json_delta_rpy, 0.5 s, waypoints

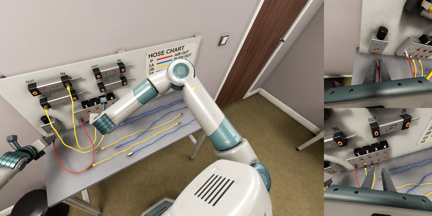R 672 90 212, 72 -9 -69, -35 -91 -24, 27. L 743 389 107, 70 -30 -65, -1 -91 41, 14. Base. Camera 111 124 868, 54 -38 -75, -52 -85 6

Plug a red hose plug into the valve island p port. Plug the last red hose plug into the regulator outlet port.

{"right": {"position": {"x": -1.5, "y": -7.6, "z": -0.5}, "rotation": {"roll": -0.5, "pitch": 0.1, "yaw": -1.5}}, "left": {"position": {"x": 4.3, "y": -1.7, "z": -4.7}, "rotation": {"roll": -0.1, "pitch": -0.3, "yaw": 0.0}, "grip": 0.00}, "base": {"forward": 0.1, "left": 0.1, "turn_left": 0.0}}
